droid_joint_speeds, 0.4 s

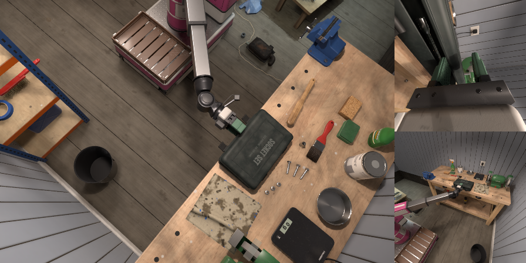R joints -45 93 173 242 87 -45 4, 612 862 82, 0 100 0, 0 0 100, 46. Camera 1004 840 1081, -26 -10 -96, -64 76 9

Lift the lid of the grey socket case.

[-0.01, 0.05, 0.008, 0.008, -0.32, -0.02, 0.26, 0.51]
